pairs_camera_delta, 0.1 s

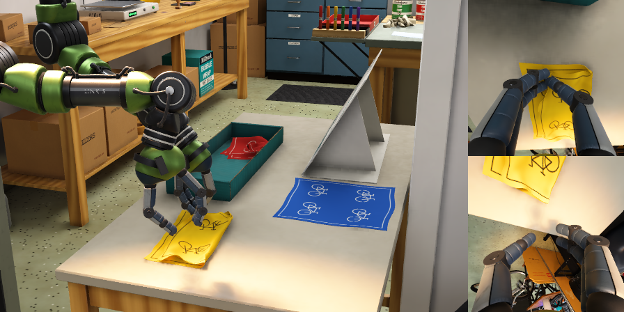R -92 120 1190, 36 92 18, 91 -38 14, 31, tips 0 -25 145, 12 24 147, -12 23 147. L -85 113 1465, 7 95 31, 93 5 -35, 0, tips 0 7 146, 12 -3 148, -12 -4 148. Base. Camera 621, -1 -94 -34

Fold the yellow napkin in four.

R: position x=+0 y=+0 z=+0 grip=+1 thumb thumb_x=+0 thumb_y=+0 thumb_z=+0 index index_x=+0 index_y=+0 index_z=+0 middle middle_x=+0 middle_y=+0 middle_z=+0 | L: position x=-3 y=-10 z=-1 rotation rx=-2.0 ry=+1.9 rz=-6.0 thumb thumb_x=+0 thumb_y=-8 thumb_z=-4 index index_x=+0 index_y=+7 index_z=-3 middle middle_x=+0 middle_y=+7 middle_z=-3 | base forward=+0 left=+0 turn_left=+0.0
